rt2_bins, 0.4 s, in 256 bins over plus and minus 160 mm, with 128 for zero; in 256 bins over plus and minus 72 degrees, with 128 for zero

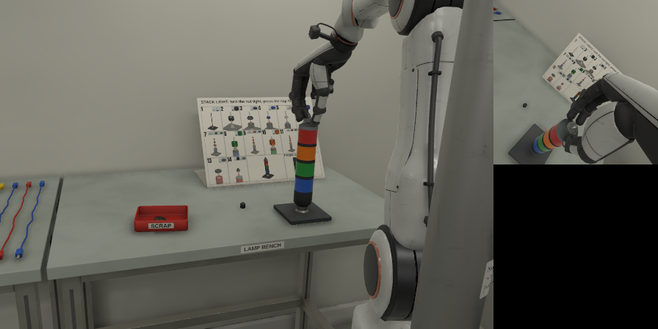R 584 -295 276, 0 -1 -100, 99 -13 0, 30, tips 21 41 176, 34 92 178, 9 93 178, -14 57 94, -30 55 85. Camera -215 487 461, 77 -57 -28, -58 -81 4

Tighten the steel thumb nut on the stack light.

0 128 127 128 128 128 181 202 128 128 128 128 128 128 128 126 128 128 128 128 128 128 128
